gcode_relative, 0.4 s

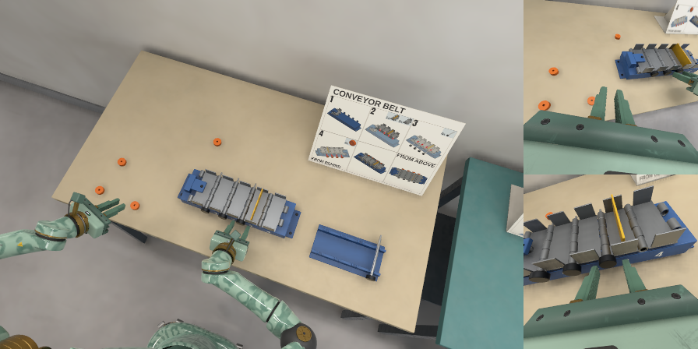R 570 -58 50, 79 0 -61, 0 -100 0, 42. L 481 292 177, 72 -26 -64, -34 -94 0, 15. Base. Camera 326 -229 1219, 35 13 -93, 34 -94 0

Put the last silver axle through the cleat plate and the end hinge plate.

T1 G91 G1 X-28.5 Y-71.2 Z7.9 A0.2 B-0.4 C0.5 S41.9
